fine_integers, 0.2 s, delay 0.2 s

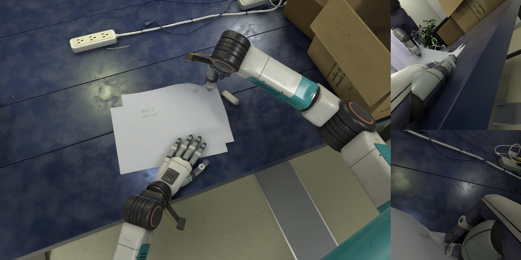R 709 -33 819, -14 22 -97, 84 -49 -23, 0, tips 14 41 123, 24 51 120, 5 50 124, -8 28 66, -17 31 57. L 526 106 696, 27 -34 -90, -56 70 -43, 27, tips 56 -103 74, 26 -140 93, 5 -150 97, -18 -143 91, -40 -121 80. Camera 208 242 1596, 43 -20 -88, -37 -93 4
70905,-3309,81905,-25061,-14186,270,0,1447,4148,12315,2391,5118,12012,499,4977,12418,-785,2822,6575,-1657,3080,5708,52636,10586,69551,-9706,27633,-6336,2664,5607,-10316,7420,2617,-13994,9252,480,-14968,9705,-1759,-14278,9125,-4004,-12117,7999

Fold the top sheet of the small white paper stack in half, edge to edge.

68291,-3265,83014,-24599,-17259,-2178,0,1634,5676,11677,2234,4653,11839,512,4121,11980,-782,2835,6247,-1611,3087,5743,52630,10649,69286,-9729,27717,-6158,2349,5412,-10422,7418,2610,-13894,9357,480,-14645,10055,-1749,-14256,9085,-4001,-12115,7983
